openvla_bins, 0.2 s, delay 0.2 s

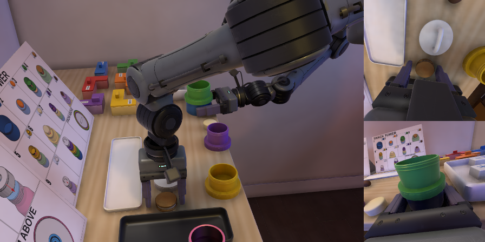R 50 -52 1155, -98 19 -9, -18 -49 85, 81. L -37 170 780, 3 86 51, 100 -7 7, 63. Base. Camera 557, -3 -86 -50

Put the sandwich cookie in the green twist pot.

128 128 128 128 128 128 197 128 128 128 128 128 128 153 128 128 128
